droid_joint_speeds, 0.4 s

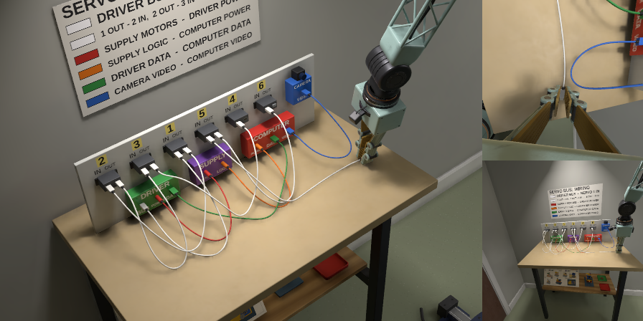R joints 59 22 135 -41 17 172, 273 -521 28, -8 -24 -97, -20 -95 25, 12. Torso joints 61. Base. Camera 1314 474 1198, -41 -65 -64, -81 59 -8

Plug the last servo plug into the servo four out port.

[-0.16, -0.24, -0.15, 0.50, 0.38, -0.40, 1.00, 0.000, 0.000, 0.000, 0.000]
